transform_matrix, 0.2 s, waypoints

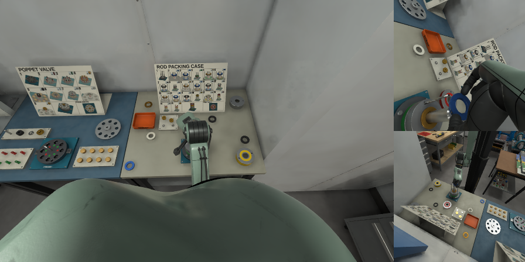R 416 296 200, 27 -9 -96, 40 92 2, 28, tips 22 24 130, 22 88 131, 8 54 76, -14 51 68. Base. Head 34 58. Camera 87 38 880, 44 30 -85, 56 -83 0
matrix: -0.877 0.397 0.271 0.416 0.387 0.917 -0.092 0.296 -0.286 0.024 -0.958 0.200; gripper: 0.028; thumb: 0.022 0.024 0.130; index: 0.022 0.088 0.131; middle: 0.008 0.054 0.076; ring: -0.014 0.051 0.068
base: 0.000 0.000 0.000
head: 0.598 1.010

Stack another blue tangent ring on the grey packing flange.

matrix: -0.873 0.398 0.282 0.420 0.385 0.917 -0.101 0.290 -0.299 0.021 -0.954 0.185; gripper: 0.012; thumb: 0.023 0.040 0.125; index: 0.025 0.073 0.125
head: 0.596 1.010
